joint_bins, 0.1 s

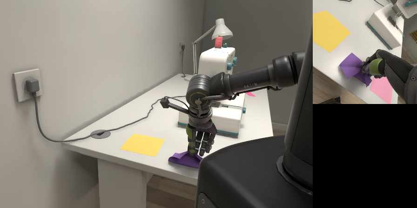R joints 137 45 39 109 92 70 -82, 492 -172 772, -17 18 -97, 68 -69 -25, 0, tips 16 46 112, 26 54 111, 9 56 116, -11 51 111, -27 51 98. Torso joints 586. Camera -41 184 1133, 87 -38 -32, -38 -92 4

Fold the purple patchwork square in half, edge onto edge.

120 129 131 114 142 129 112 0 128 128 128 128 128 128 128 128 128 128 128 128 128 128 128 128
